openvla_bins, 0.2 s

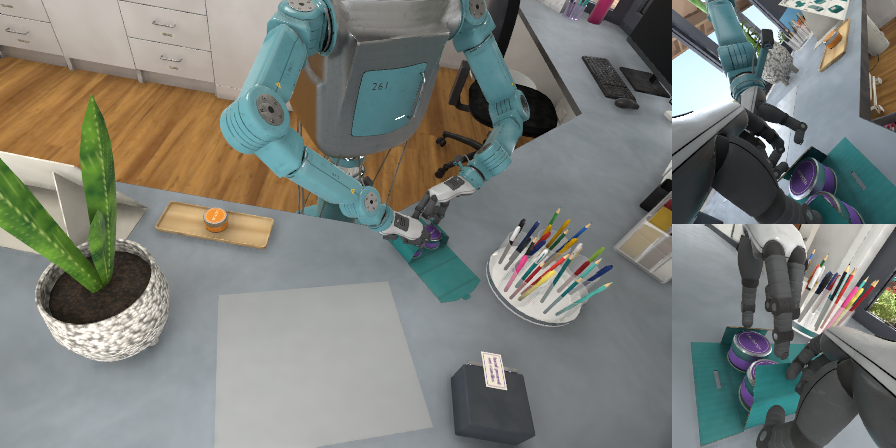R 175 43 980, 10 45 89, 97 15 -19, 21, tips 16 22 106, 17 72 108, 6 44 75. L 231 -8 986, -34 80 49, 78 -5 63, 55, tips 15 1 125, 15 -94 125, 7 -44 74. Base. Camera 773, 12 -66 -74

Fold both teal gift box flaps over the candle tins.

130 131 132 127 128 127 58 128 128 128 128 128 128 128 128 128 122 135 133 130 144 110 144 128 128 128 128 128 128 128 128 128 128 128 128
